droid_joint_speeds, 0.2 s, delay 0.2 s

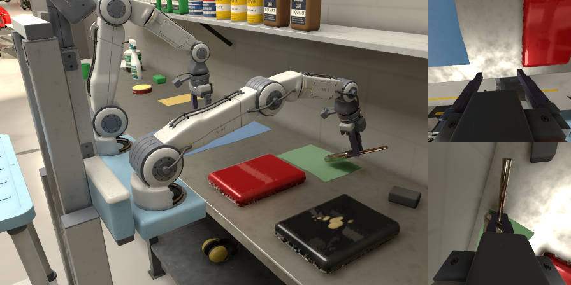R joints 2 66 38 0 53 73, 978 -212 979, 38 -2 -93, -90 -26 -36, 12. L joints -7 5 124 0 51 7, 592 145 1069, 0 0 -100, 0 -100 0, 80. Torso joints 742. Camera -22 -982 1550, 46 79 -40, 85 -52 -5

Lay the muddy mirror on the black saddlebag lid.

[0.00, -0.04, 0.07, 0.00, -0.03, 0.00, 1.00, 0.00, 0.00, 0.00, 0.00, 0.00, 0.00, 0.00, 0.000]
